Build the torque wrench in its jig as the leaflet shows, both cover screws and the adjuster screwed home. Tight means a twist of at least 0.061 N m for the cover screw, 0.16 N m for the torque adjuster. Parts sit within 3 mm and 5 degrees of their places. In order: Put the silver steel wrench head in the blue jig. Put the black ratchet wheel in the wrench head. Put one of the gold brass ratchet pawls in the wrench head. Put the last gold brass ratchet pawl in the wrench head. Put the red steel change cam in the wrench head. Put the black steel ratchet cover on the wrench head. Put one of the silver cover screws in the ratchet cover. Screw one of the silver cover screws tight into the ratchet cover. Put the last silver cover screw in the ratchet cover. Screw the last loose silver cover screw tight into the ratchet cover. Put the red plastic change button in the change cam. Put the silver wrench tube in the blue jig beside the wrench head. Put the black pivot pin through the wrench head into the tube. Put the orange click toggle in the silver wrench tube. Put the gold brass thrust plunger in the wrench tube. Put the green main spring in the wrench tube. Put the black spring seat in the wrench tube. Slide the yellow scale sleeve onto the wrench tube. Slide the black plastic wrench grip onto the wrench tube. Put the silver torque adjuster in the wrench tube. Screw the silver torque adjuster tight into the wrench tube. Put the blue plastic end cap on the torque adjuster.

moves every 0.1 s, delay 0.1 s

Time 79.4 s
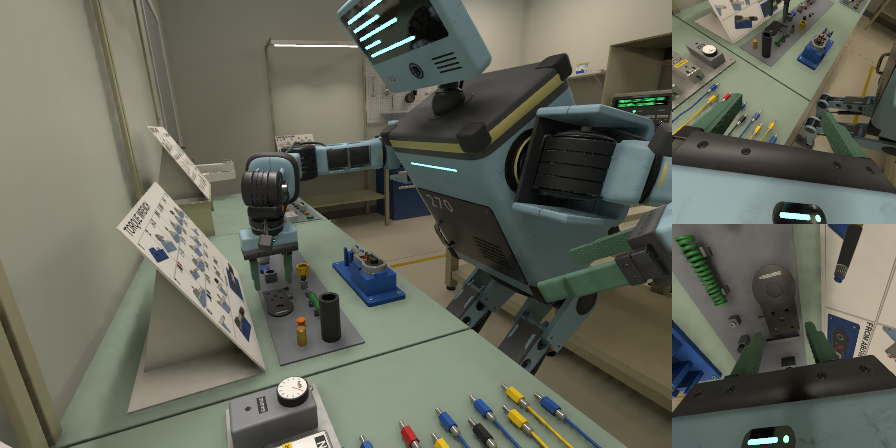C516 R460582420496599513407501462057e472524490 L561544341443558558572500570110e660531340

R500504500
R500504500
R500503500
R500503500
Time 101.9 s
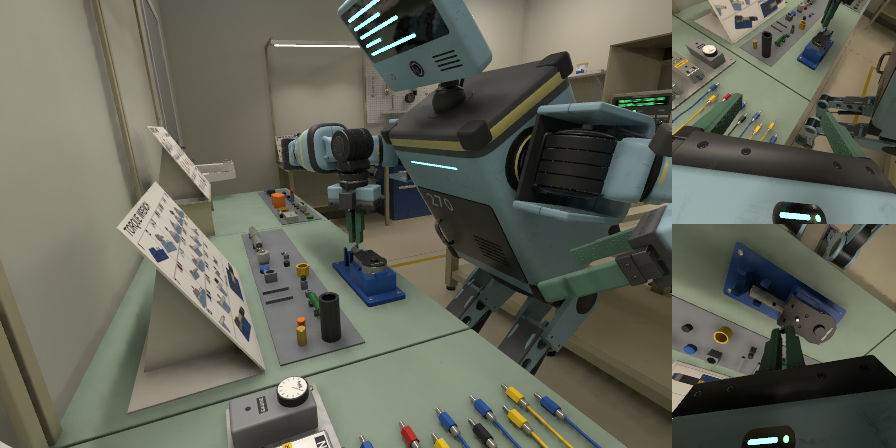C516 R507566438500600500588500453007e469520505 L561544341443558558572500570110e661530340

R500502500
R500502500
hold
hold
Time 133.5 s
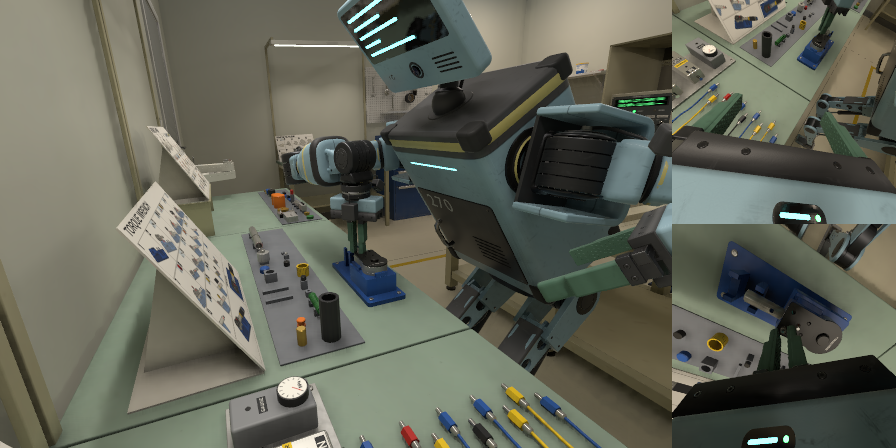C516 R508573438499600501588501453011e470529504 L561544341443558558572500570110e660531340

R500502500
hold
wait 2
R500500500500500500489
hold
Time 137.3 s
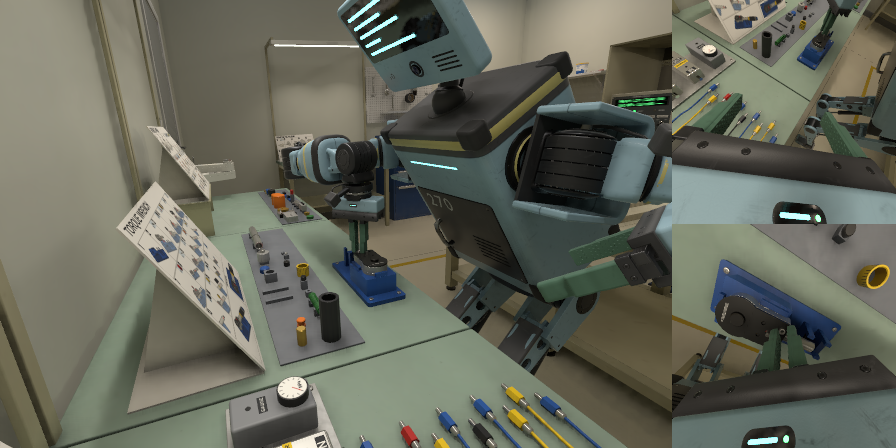C516 R509573441500600501412499548011e469526506 L561544341443558558572500570110e660530340

R499496500500485500500
R499499500500474500500
R499500500500463500500
R498500500500457499500
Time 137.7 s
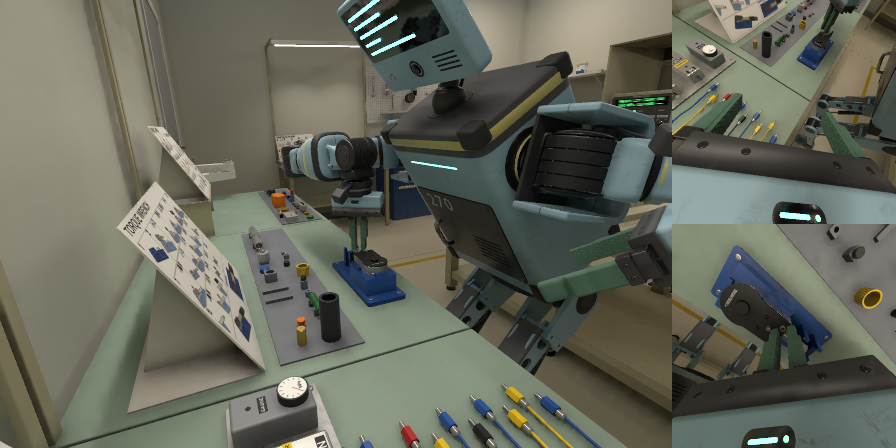C516 R508571440499600501402499519011e469525506 L561544341443558558572500570110e661530340

R498500500500455499500
R498500500500455500500
R498500499500455500500
R498500499500455500500
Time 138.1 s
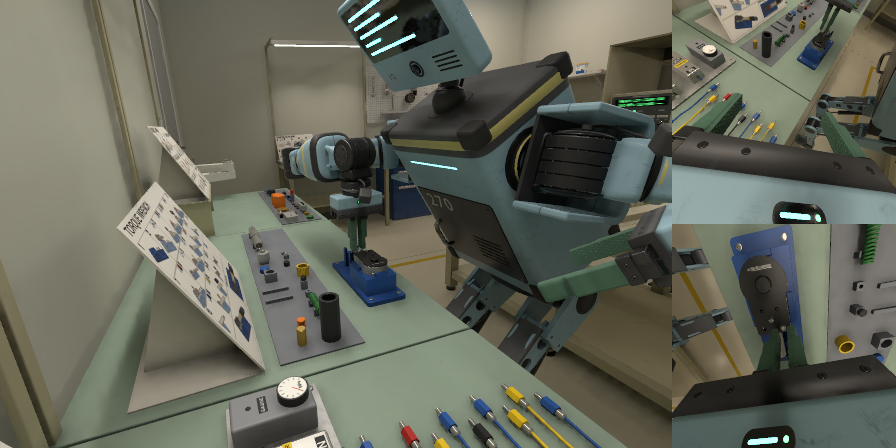C516 R507571440499600501412500453011e469526506 L561544341443558558572500570110e661530340

R499500498500455500500e499498499
R499500498501454499500e499497498
R499499498501454499500e500499498
R499499498500455500500e500500499
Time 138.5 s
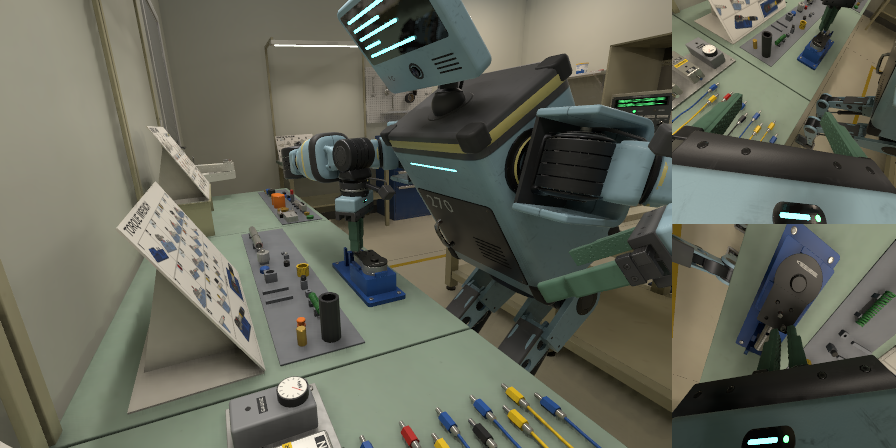C516 R507571440500600501463501407011e469526506 L561544341443558558572500570110e660531340

R500501499500455500500e500501499
R501501498500455499500e500501498
R501500498500454499500
R500500498500454500500
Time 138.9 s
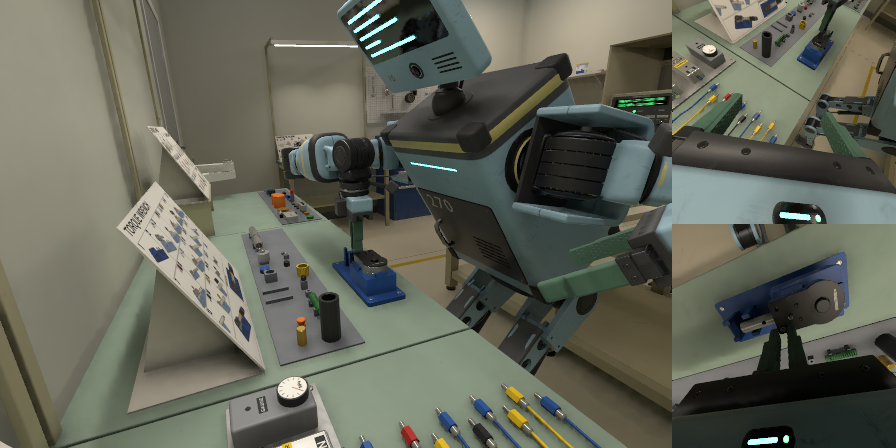C516 R507571439500600501531501405011e469526505 L561544341443558558572500570110e660531340

R501500498500455500500
R501500499500460500500
R501500499500469500500
R500500500501481500500
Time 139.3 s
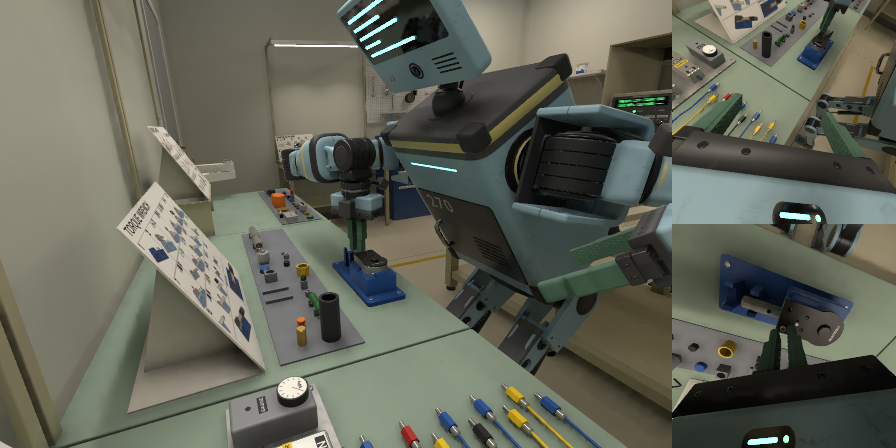C516 R507571438499600500582501443011e469527504 L561544341443558558572500570110e660531340

R500500500501492500500
hold
hold
R500502500
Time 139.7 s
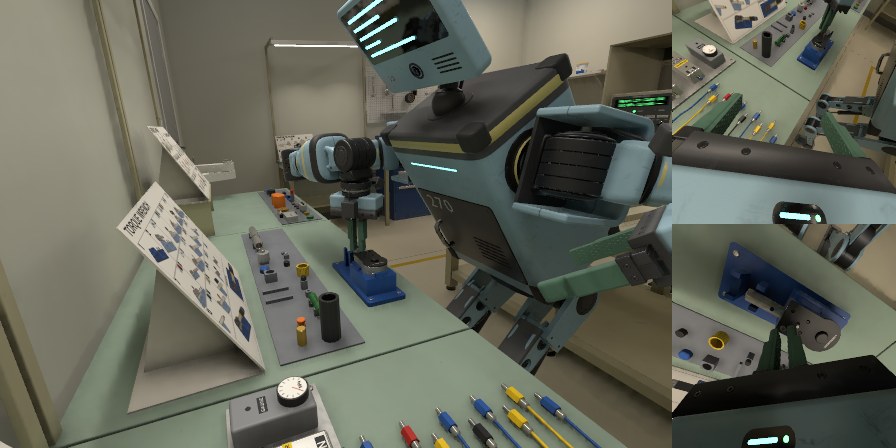C516 R508571438499600501588501453011e470527504 L561544341443558558572500570110e660531340

R500504500
R500504500
R500503500
R501502500
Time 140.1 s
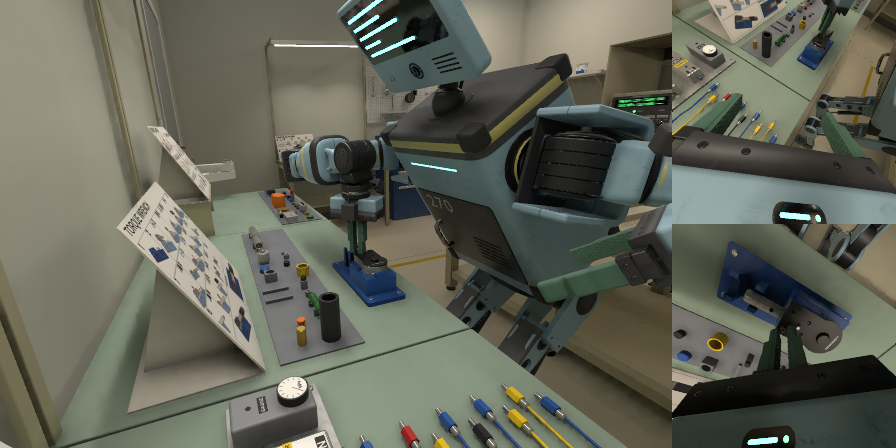C516 R507572438499600501588501453011e470528504 L561544341443558558572500570110e660531340

R501502500
hold
hold
hold
R500500500500500500489
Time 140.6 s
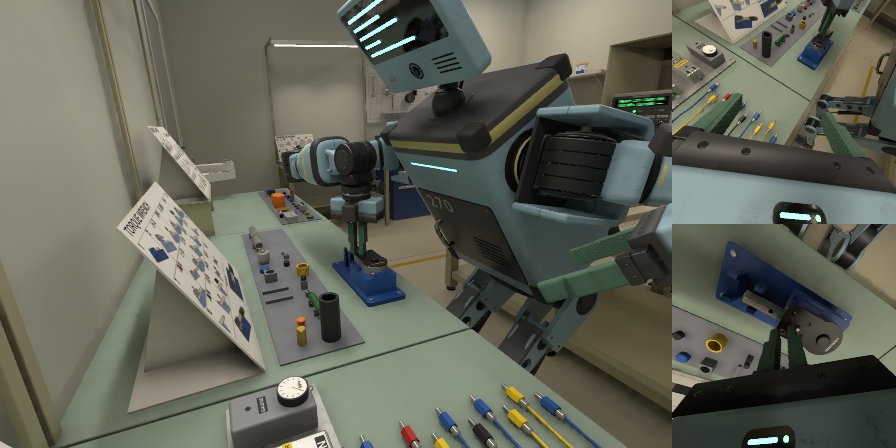C516 R508573438499600501588501453011e470528504 L561544341443558558572500570110e660531340

hold
hold
hold
R500500500500501500500
R499500500500510500500
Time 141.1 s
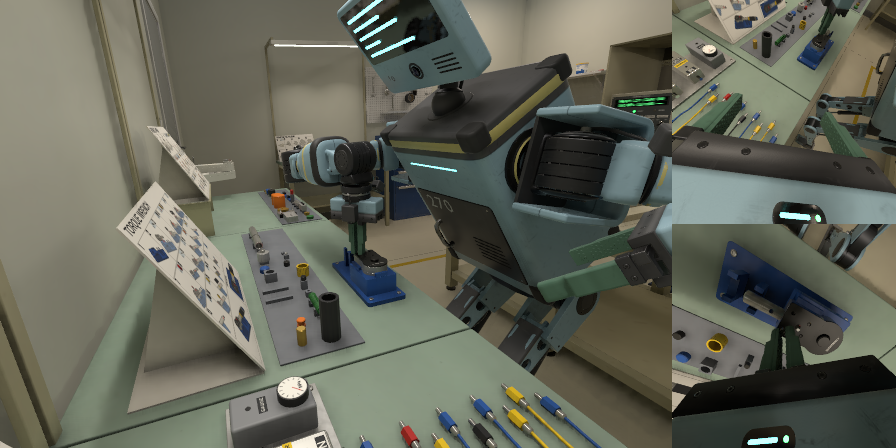C516 R508573438499600501588501452007e470528504 L561544341443558558572500570110e660531340

R499500500499520500500
R499500500499532500500e500497503
R499500501500541500500
R499500501500544500500
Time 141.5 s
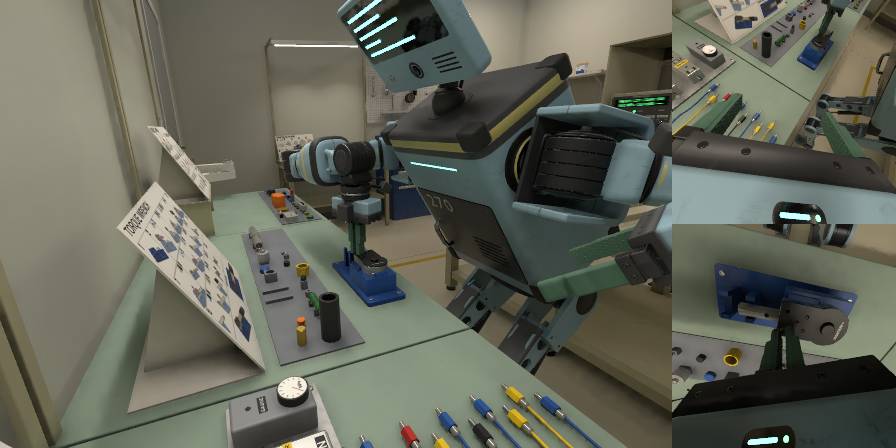C516 R507573438500600501564501423007e470528504 L561544341443558558572500570110e660531340

R499500501500545501500
R499500502500545501500
R500500502499545501500
R500500502499546501500
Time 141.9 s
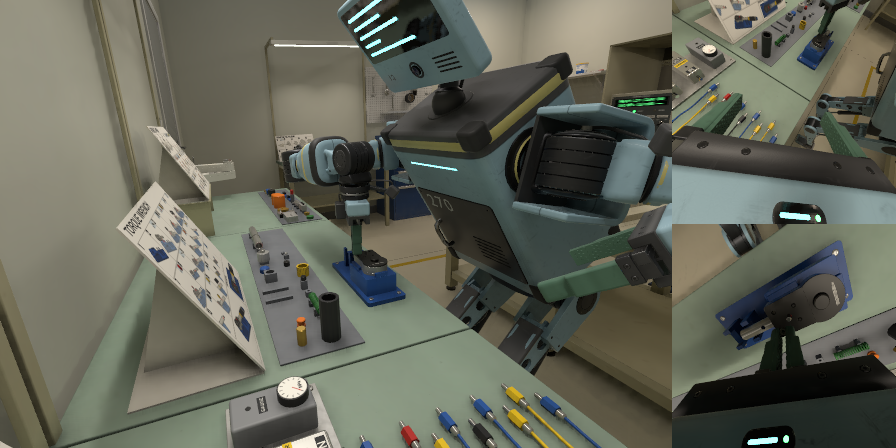C516 R507573439500600501500501400007e470528505 L561544341443558558572500570110e660531340

R500500502500546500500e500498502
R500500502500545500500
R500500502500545501500
R501500501500546501500
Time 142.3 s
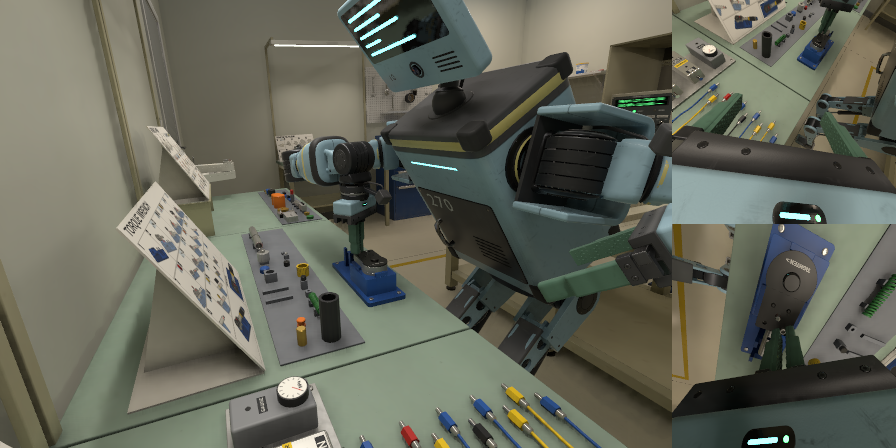C516 R507573440500600501436501423007e470528506 L561544341443558558572500570110e660531340

R501500501500546501500
R501500501500545500500
R502500500500545500500e500498500
R502500500500545501500e500496499
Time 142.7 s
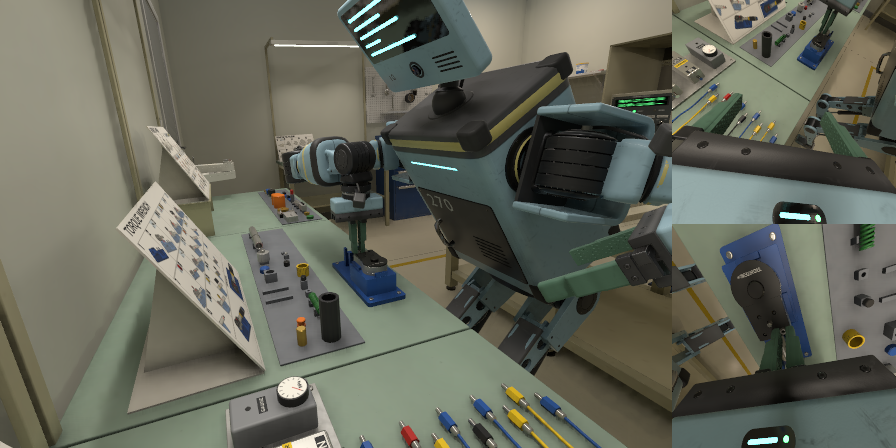C516 R508573440500600501402500483007e470529506 L561544341443558558572500570110e660531340

R501500500500544501500
R501500500500536501500
R501500500500525501500
R500500500500513500500
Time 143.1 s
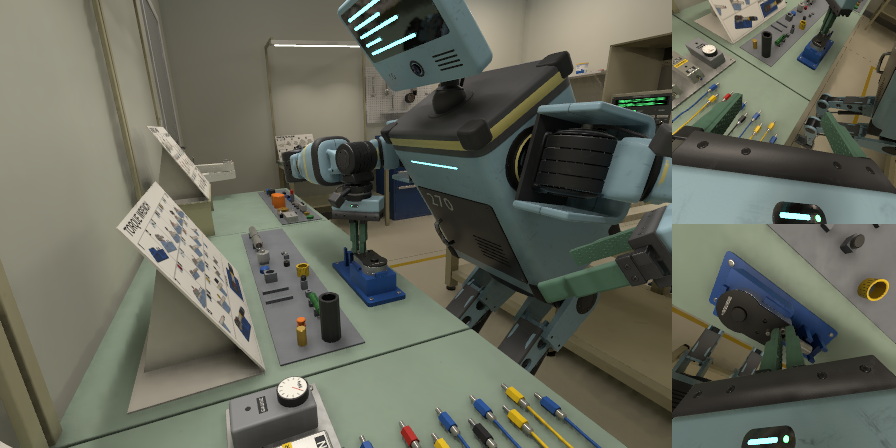C516 R508573440499600501409499541007e470528506 L561544341443558559572500570110e661530340

R500500500500504500500
R500500500500501500500
hold
R500500500500500500514
R500500500500500500504
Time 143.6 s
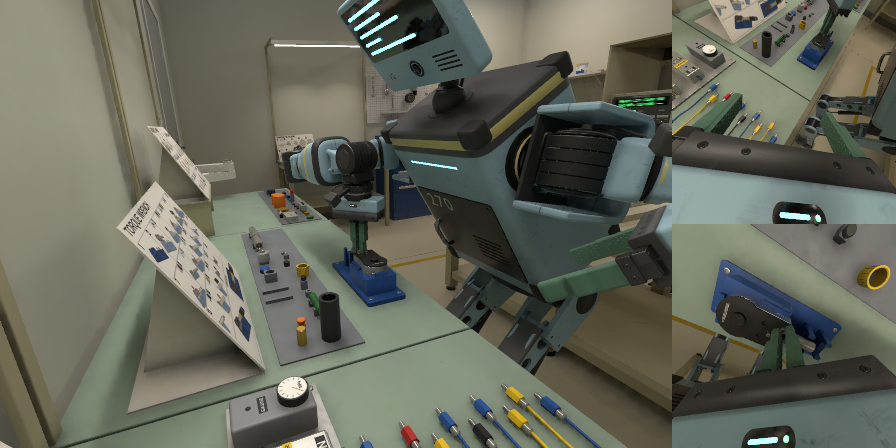C516 R509573440500600501412499548007e470528506 L561544341443558558572500570110e661530340

R500499500
R500496500
R500494500500498500500
R500495500500490500500
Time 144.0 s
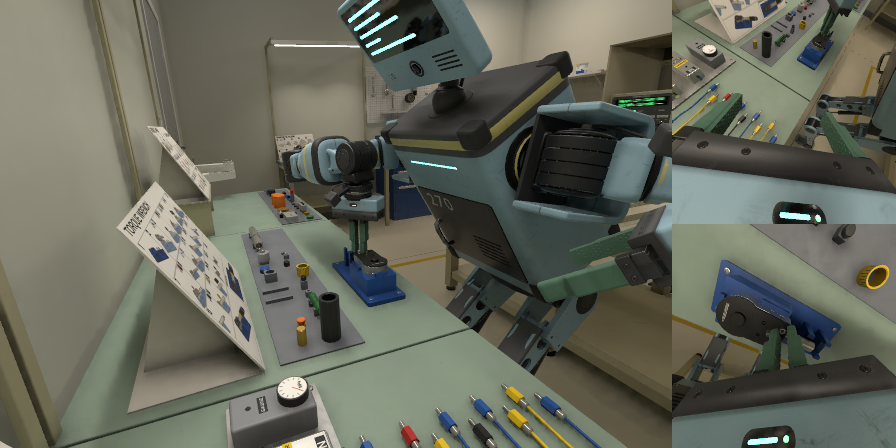C516 R508572440500600501412499548011e470528506 L561544341443558558572500570110e661530340

R499497500500480500500
R498499501500468500500
R498500501500459499500
R498501500501456499500
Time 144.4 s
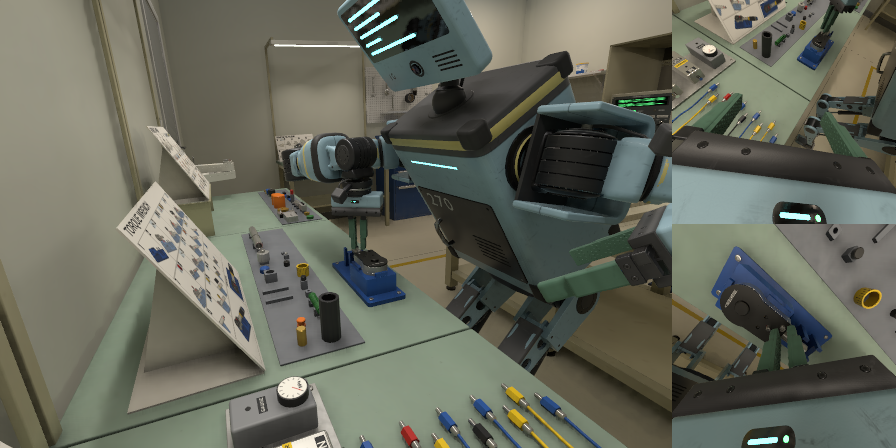C516 R508571440499600501402499519011e470527506 L561544341443558558572500570110e661530340

R498500499501455500500
R499500499500454500500e499497500
R499500499500454499500
R498500499500455499500
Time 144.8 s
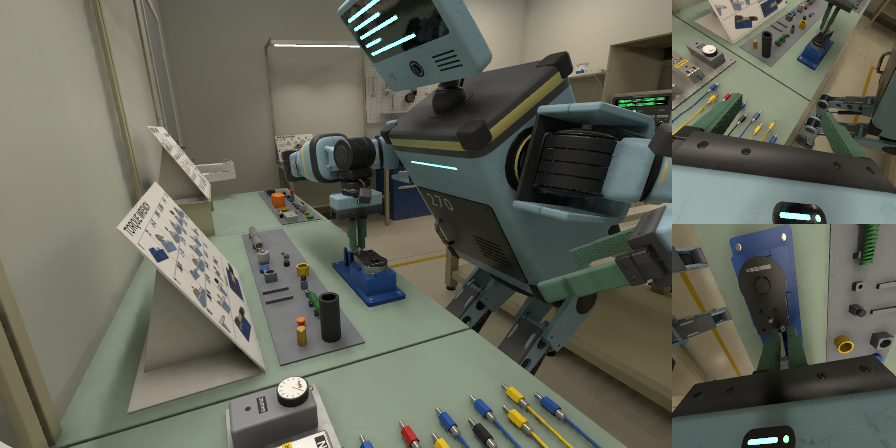C516 R507571440499600501412500452011e470527506 L561544341443558558572500570110e660531340

R498500498500455500500
R499500498500455500500
R500500498500455499500
R500500498500455499500
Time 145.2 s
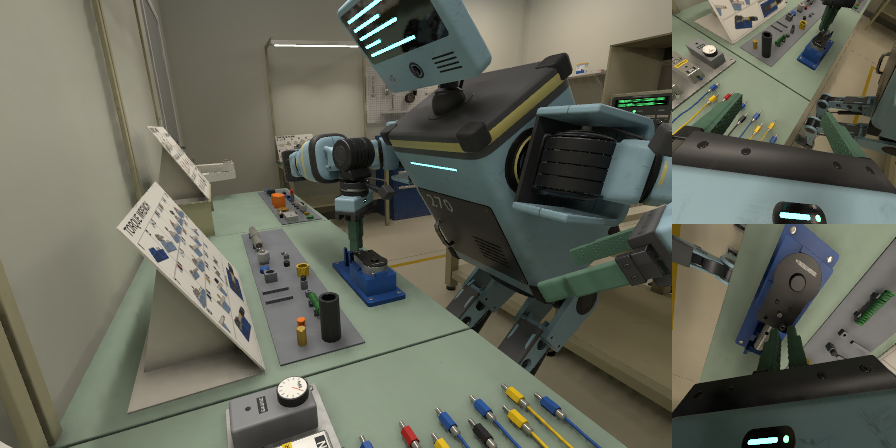C516 R507571440499600501463501407011e470528505 L561544341443558558572500570110e660531340

R501500498500454500500e500497498
R501500498500454500500
R501500499500455500500
R500500499501455500500
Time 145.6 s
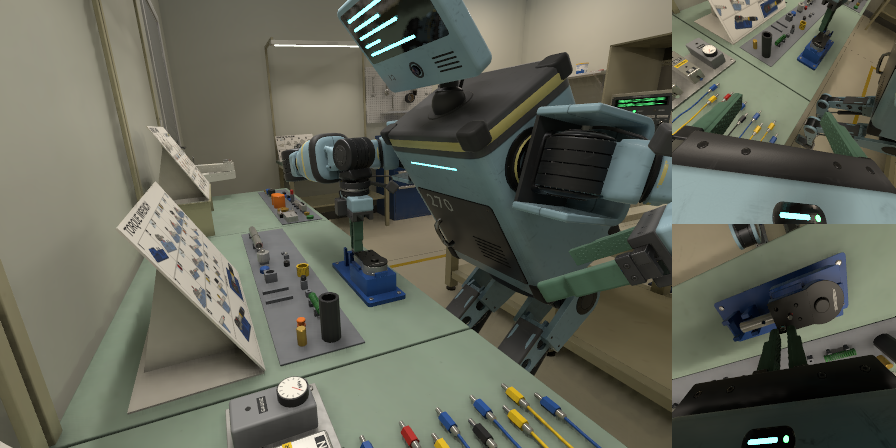C516 R507571439499600501532501405011e470527505 L561544341443558558572500570110e660531340

R500500499501456500500
R501500499500464499500
R501500499500475499500
R500500499500487500500
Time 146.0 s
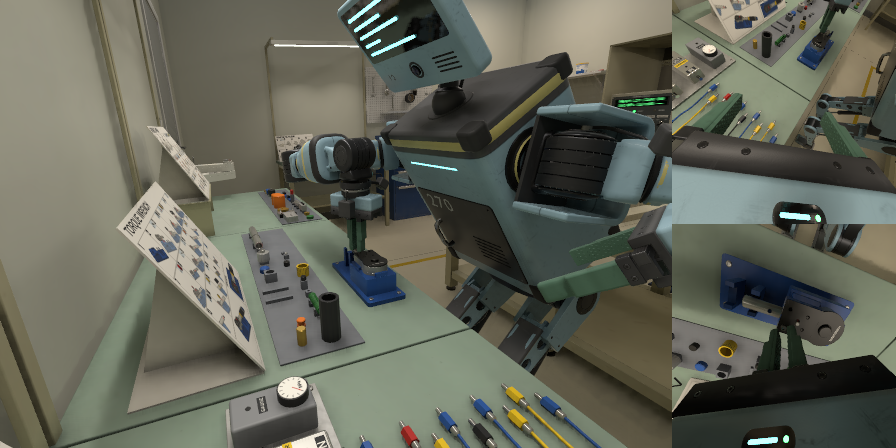C516 R507571438500600501582501443011e470528504 L561544341443558558572500570110e660531340

hold
hold
R501502501500500500500
R501503501
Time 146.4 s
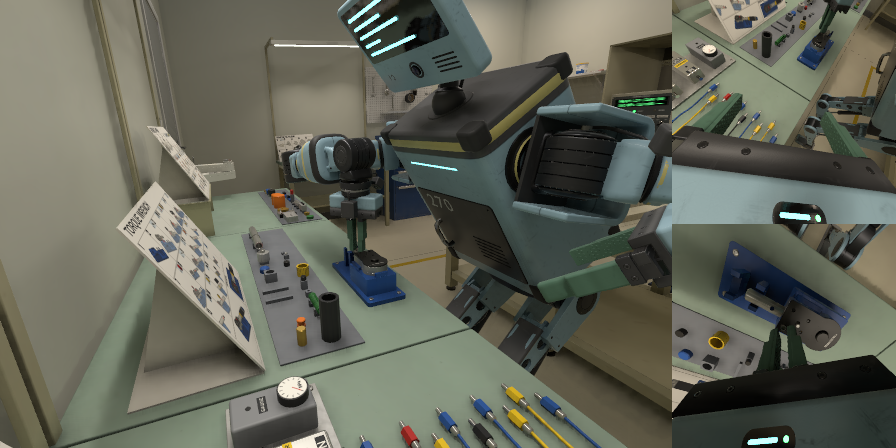C516 R507571438499600501588501453011e470528504 L561544341443558558572500570110e660531340

R501504500
R500504500
hold
R500502501
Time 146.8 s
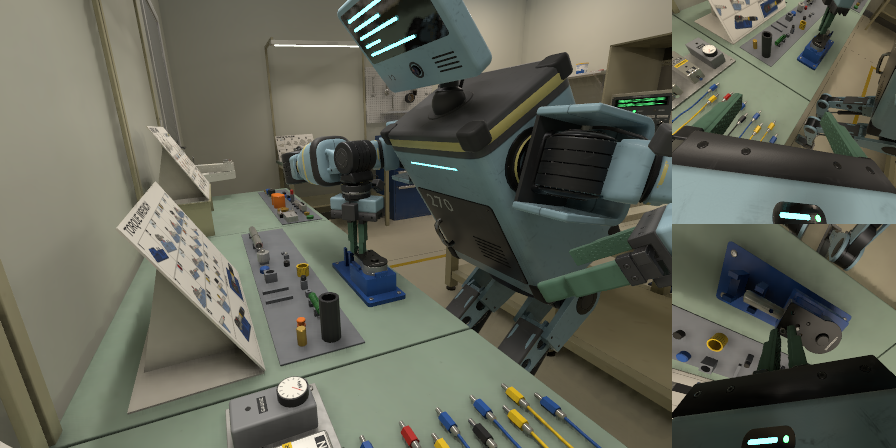C516 R508572438500600501588501453011e470529504 L561544341443558558572500570110e660531340

hold
hold
hold
R500500500500500500489
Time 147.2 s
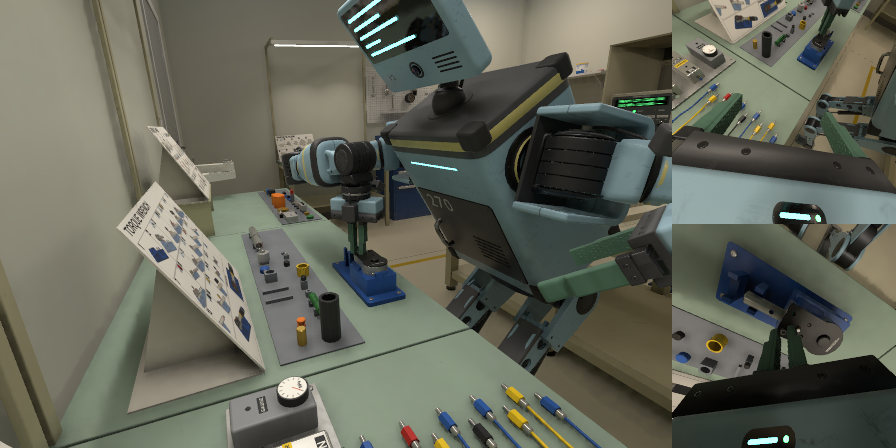C516 R508573438500600501588501453011e470529504 L561544341443558558572500570110e660531340

hold
hold
hold
R500500500500502500500
R500500500500510500500
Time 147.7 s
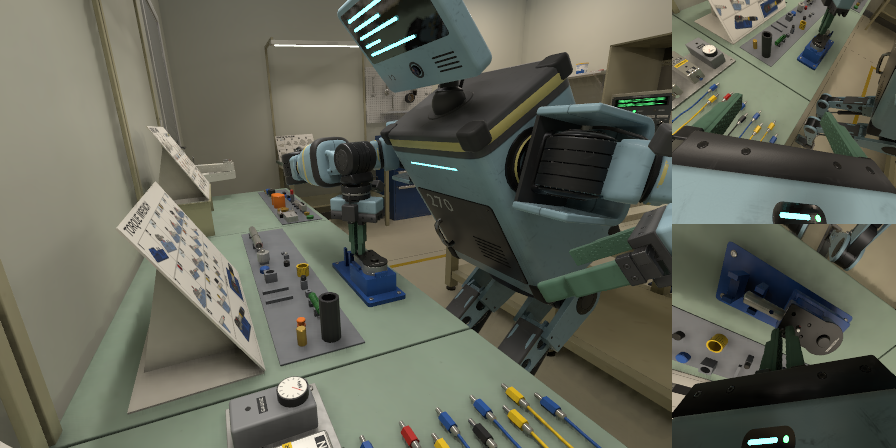C516 R508573438500600501588501452007e470529504 L561544341443558558572500570110e660531340

R499500500500520500500
R499500501500531500500
R499500501500541501500e499497502
R499500502500544501500
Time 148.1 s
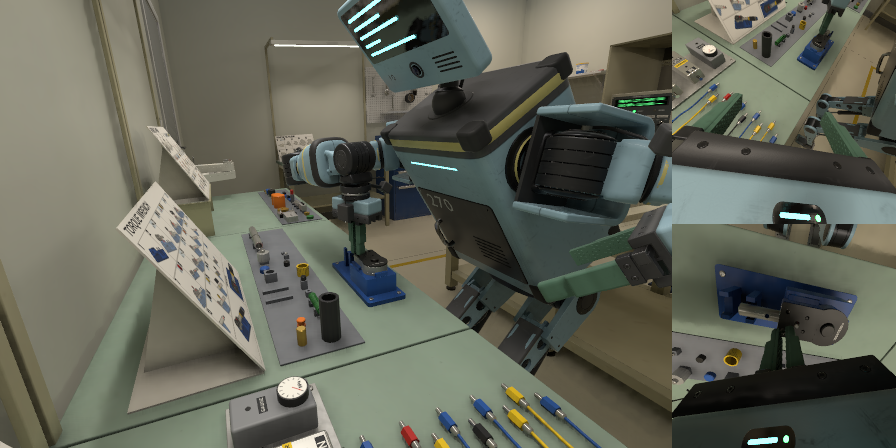C516 R507573439500600501564501423007e470530504 L561544341443558558572500570110e660531340

R499500502500545500500
R500500502500545500500
R500500502500546501500
R500501502500545501500
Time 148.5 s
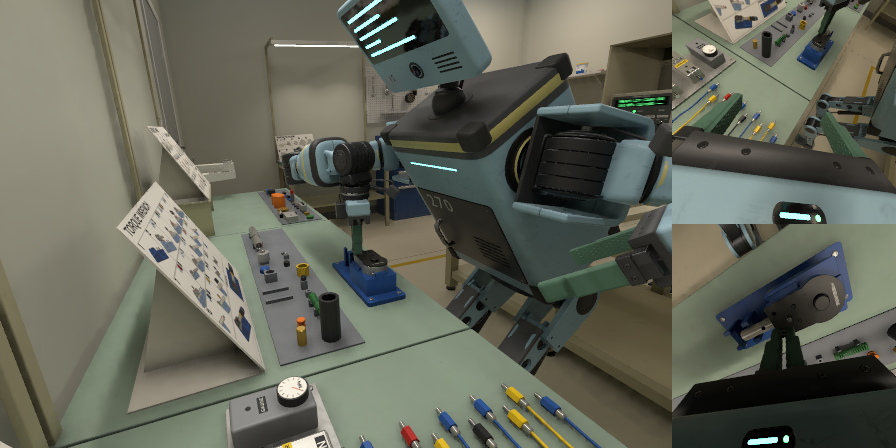C516 R507573439500600501500501400007e470530505 L561544341443558558572500570110e660531340

R500501502500545500500
R501501502500546500500
R501501502500546501500e500498501
R501501502500545501500e500497501
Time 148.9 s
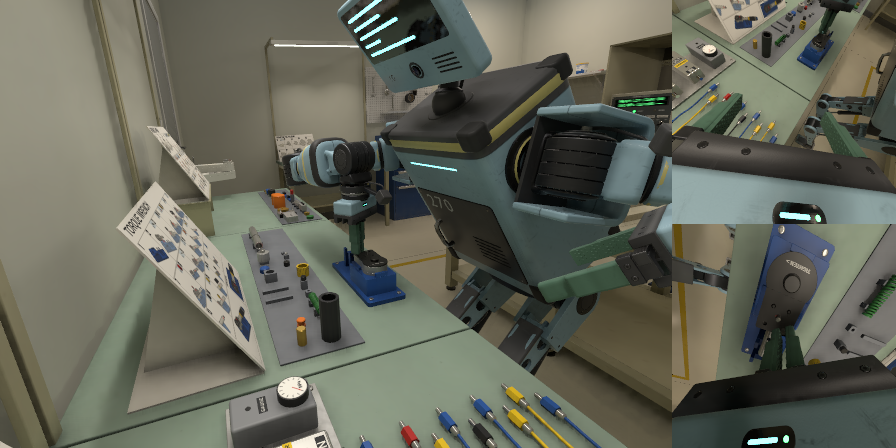C516 R507573440500600501436501424007e470531506 L561544341443558558572500570110e660531340

R501501502500545500500
R502501502500545500500
R502500502500545501500
R502500501501545501500e499488499
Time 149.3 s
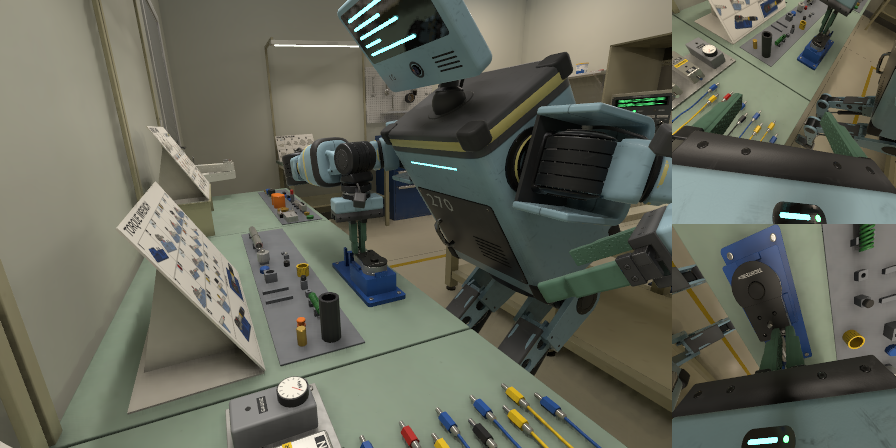C516 R508573440500600500402500483007e470530506 L561544341443558559572500570110e660530340

R503500500500544500500e498483499
R503500500500536500500e499490500
R502500500500525500500
R502500500500513500500
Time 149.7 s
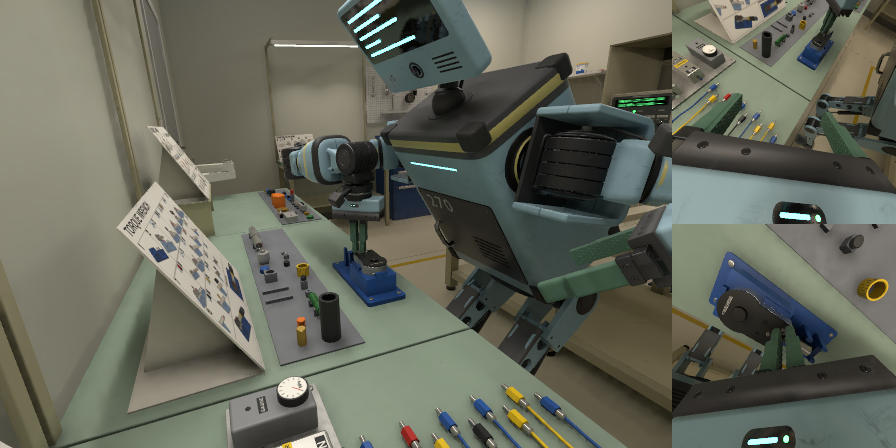C516 R508573440499600501409499541007e469526506 L561544341443558558572501570110e660531340

hold
R502500500500500499500
hold
R501500500500499499515
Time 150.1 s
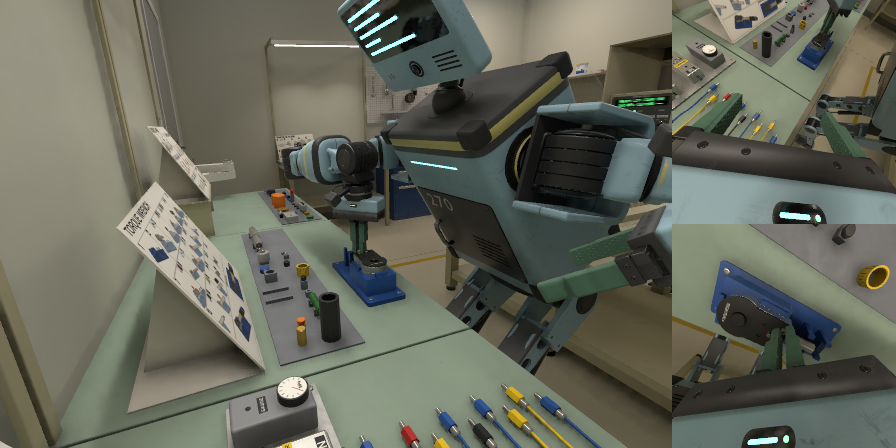C516 R508573440499600501412499548007e470526506 L561544341443558559572500570110e660530340

R501500500500499500504
R501499500
R501496500
R500493500500498499500
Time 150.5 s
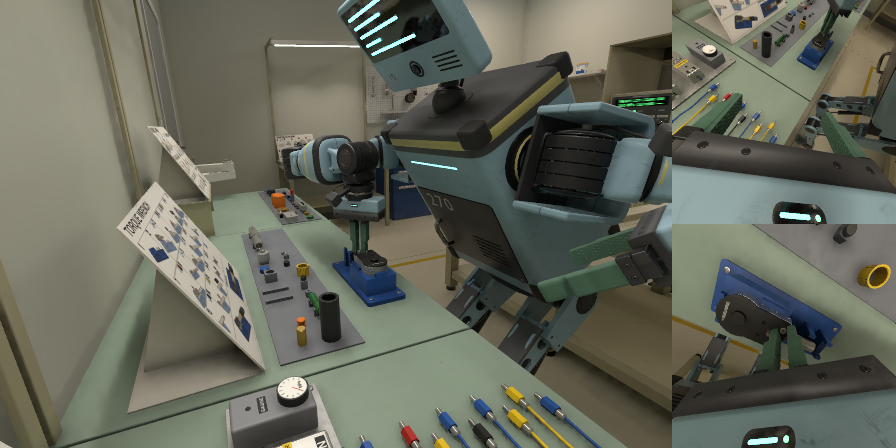C516 R509573440499600501412499547011e470526506 L561544341443558558572500570110e661530340

R499495500500491499500
R498498500500482500500
R498499500500472500500
R498500500500464500500
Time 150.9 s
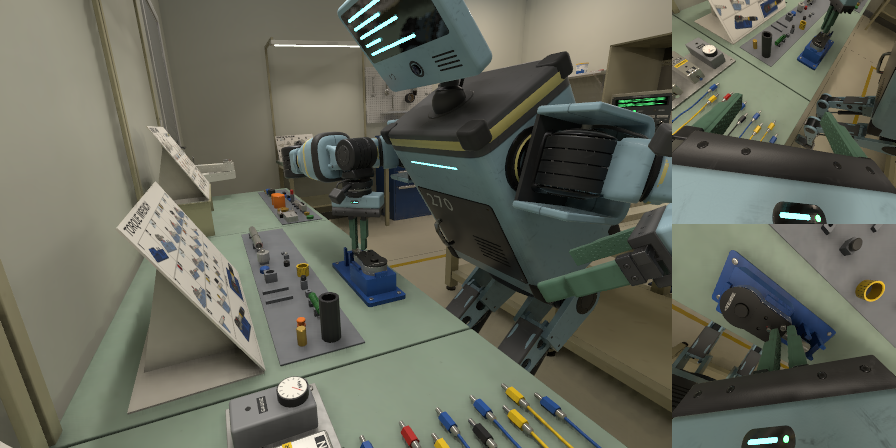C516 R508571440500600501404500529011e469525506 L561544341443558558572500570110e661530340

R499500500501460500500
R499500500501459500500
R498500500500459499500
R498500499500459499500e499498502
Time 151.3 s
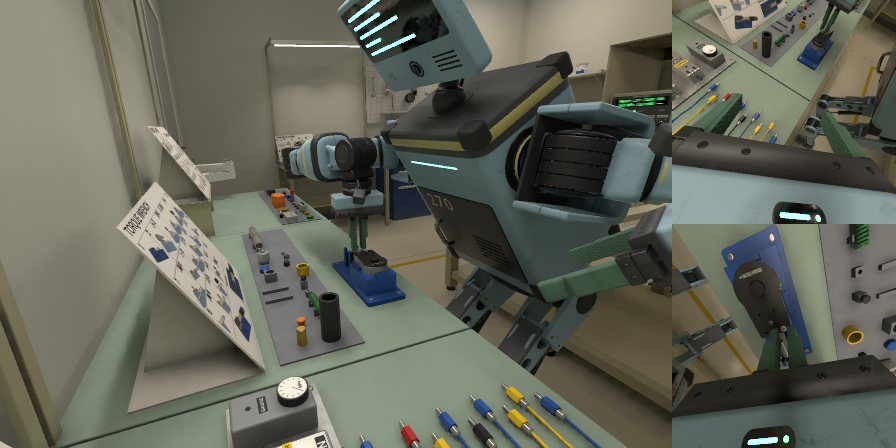C516 R508571440499600501405500469011e469526506 L561544341443558558572500570110e661530340

R498500499500459500500
R499499499500459500500
R499500499500459499500
R499501498500459499500
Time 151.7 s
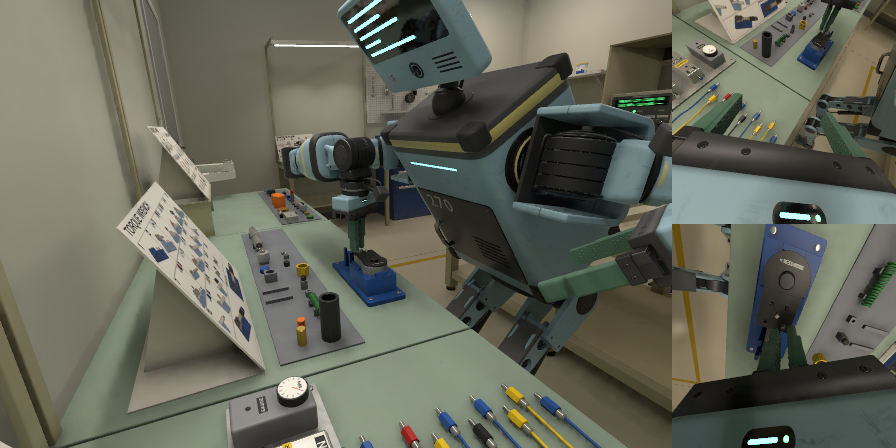C516 R507571440499600501442500419011e469525506 L561544341443558558572500570110e660531340

R499500498500459500500
R500499498500459500500
R500500498500459500500
R500500499500459500500e500497498
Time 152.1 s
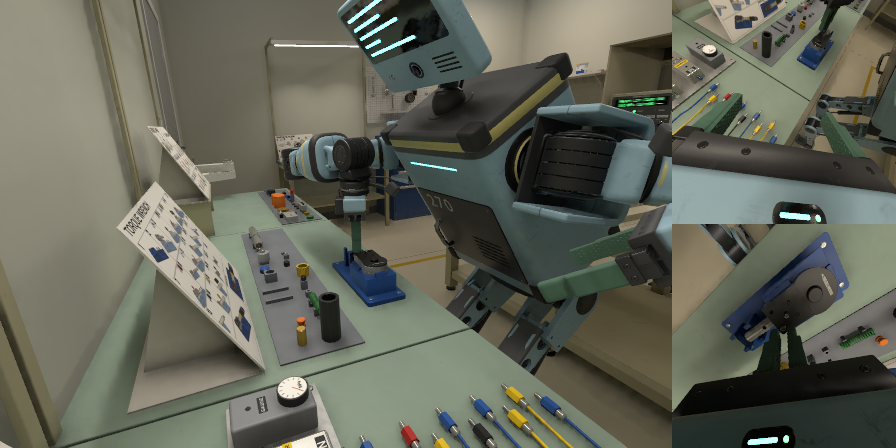C516 R507571439500600501501501400011e469526505 L561544341443558558572500570110e660531340

R500500499501460500500e500497499
R501500499501460499500e500499498
R501500498500459499500
R501500499500460500500
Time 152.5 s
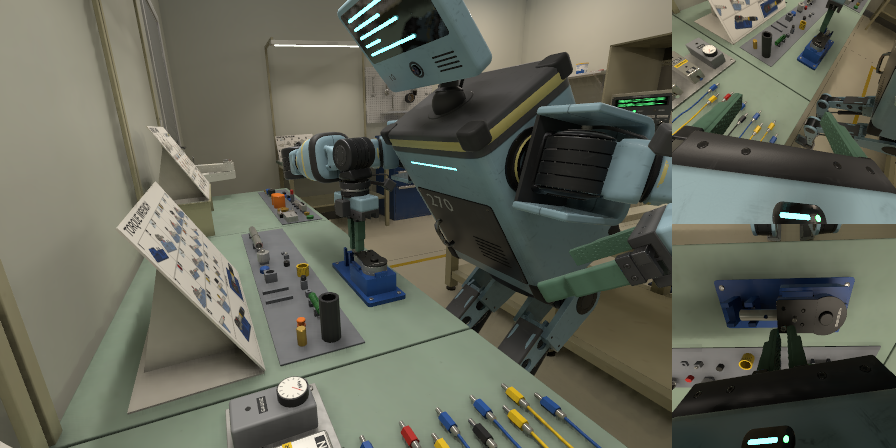C516 R507571439500600501559501419011e470526505 L561544341443558559572500570110e660530340

R501500499500468500500
R501501500500477500500
R500500500500488500500
hold
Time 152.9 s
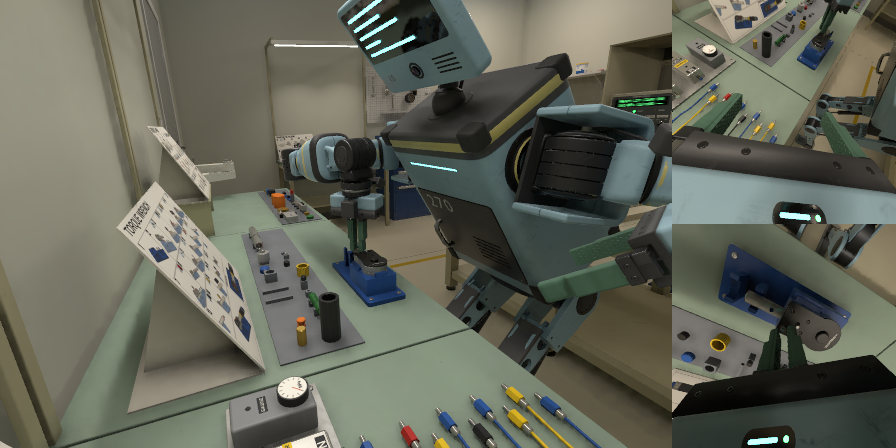C516 R508571438499600501588501452011e470527504 L561544341443558558572500570110e660531340

hold
hold
R500502500
R500504499
R501504499
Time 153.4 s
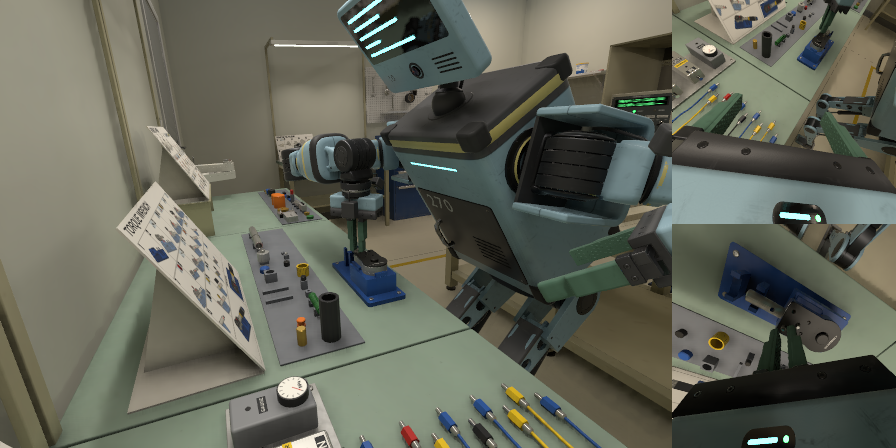C516 R508571438499600501588501453011e470527504 L561544341443558558572500570110e660531340

R501503500
R500503500
R500502500
R500501500
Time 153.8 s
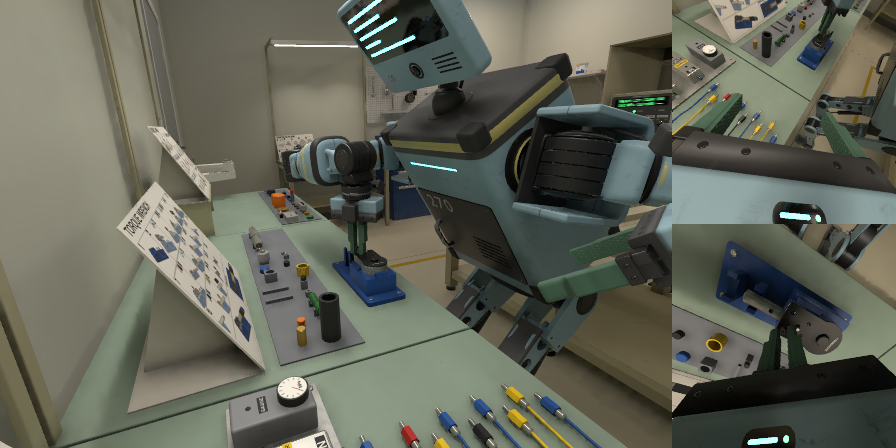C516 R508573438499600501588501453011e470528504 L561544341443558558572500570110e660531340

hold
hold
R500500500500500500489
hold
hold
